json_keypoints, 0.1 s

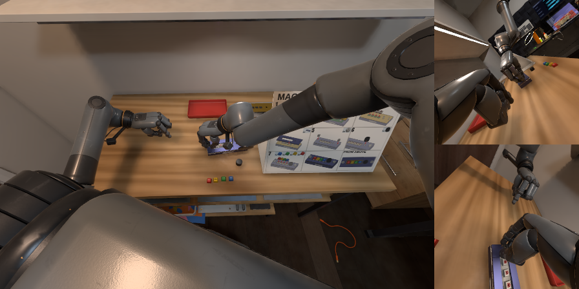R 448 195 41, 0 1 -100, 3 100 1, 6, tips 16 32 123, 24 56 125, 6 54 125, -14 43 56. L 420 357 65, 25 -47 -85, -40 75 -53, 0, tips 23 -44 81, 23 -47 124, 6 -44 75, -13 -41 67. Head 22 56. Camera 117 24 594, 52 21 -83, 37 -93 0
{"right": {"points": [448.4, 193.8, 160.8, 447.7, 181.8, 40.7, 448.6, 207.8, 40.9], "thumb": [15.9, 32.4, 123.2], "index": [24.2, 55.5, 124.9], "middle": [5.6, 54.3, 124.5], "ring": [-13.6, 42.9, 56.1]}, "left": {"points": [390.2, 413.3, 167.3, 416.3, 364.9, 60.2, 424.3, 350.0, 70.8], "thumb": [23.2, -44.1, 80.6], "index": [23.5, -46.9, 123.7], "middle": [5.6, -44.0, 74.6], "ring": [-13.1, -40.6, 66.9]}, "head": [0.382, 0.978]}

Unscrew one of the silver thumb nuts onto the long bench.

{"right": {"points": [449.7, 194.0, 161.7, 450.5, 183.9, 41.7, 449.2, 203.8, 41.7], "thumb": [17.8, 42.6, 120.6], "index": [23.4, 50.0, 123.0], "middle": [5.6, 50.2, 122.7], "ring": [-13.4, 43.0, 56.2]}, "left": {"points": [389.3, 415.3, 167.5, 415.5, 366.8, 60.4, 423.6, 351.9, 71.0], "thumb": [23.4, -43.8, 80.6], "index": [23.7, -46.3, 123.5], "middle": [5.6, -43.6, 75.2], "ring": [-13.2, -40.6, 66.8]}}
